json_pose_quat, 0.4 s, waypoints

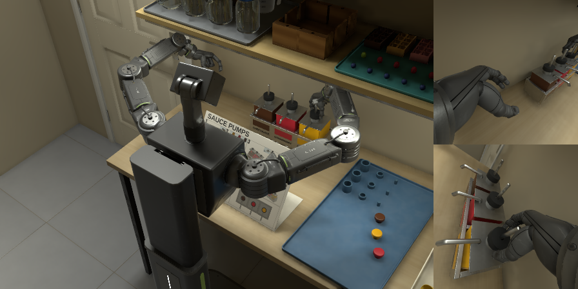R 629 -117 195, 0 0 -100, 56 83 0, 51, tips 13 8 105, 20 71 105, 5 71 106, -9 34 55, -18 33 50. L 580 359 243, -16 -62 -77, -97 26 0, 49, tips 13 -8 104, 20 -70 106, 5 -70 106, -8 -34 55, -18 -33 50. Base. Camera -767 -805 1391, 56 50 -66, 62 -78 -6
{"right": {"position": [0.629, -0.117, 0.195], "rotation": [0.000, -0.290, -0.957, 0.001], "gripper": 0.051, "thumb": [0.013, 0.008, 0.105], "index": [0.020, 0.071, 0.105], "middle": [0.005, 0.071, 0.106], "ring": [-0.009, 0.034, 0.055], "little": [-0.018, 0.033, 0.050]}, "left": {"position": [0.580, 0.359, 0.243], "rotation": [0.270, 0.573, -0.745, 0.211], "gripper": 0.049, "thumb": [0.013, -0.008, 0.104], "index": [0.020, -0.070, 0.106], "middle": [0.005, -0.070, 0.106], "ring": [-0.008, -0.034, 0.055], "little": [-0.018, -0.033, 0.050]}, "base": [0.000, 0.000, 0.000]}

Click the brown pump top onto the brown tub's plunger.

{"right": {"position": [0.624, -0.130, 0.249], "rotation": [-0.001, -0.352, -0.936, 0.002], "gripper": 0.052, "thumb": [0.013, 0.007, 0.105], "middle": [0.004, 0.071, 0.106], "ring": [-0.009, 0.034, 0.054]}, "left": {"rotation": [0.267, 0.574, -0.746, 0.207], "thumb": [0.013, -0.008, 0.105], "middle": [0.005, -0.070, 0.105], "little": [-0.018, -0.032, 0.050]}}
